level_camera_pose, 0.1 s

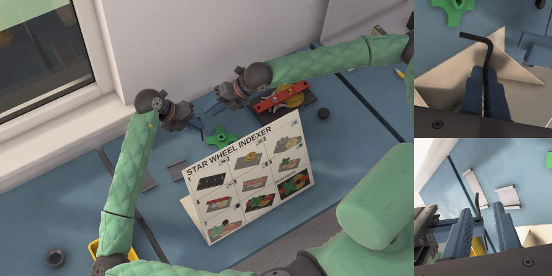R -3 1428 1028, -69 72 -8, 70 69 17, 25. L -43 1450 981, 70 71 8, 71 -70 7, 5. Base. Camera 1647, -1 84 54, 100 1 0
R499857507431572492570569517025 L489862495570571508571430507005 B500500500

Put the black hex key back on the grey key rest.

R502864509434575494567563541025 L488866493565576507575435511000
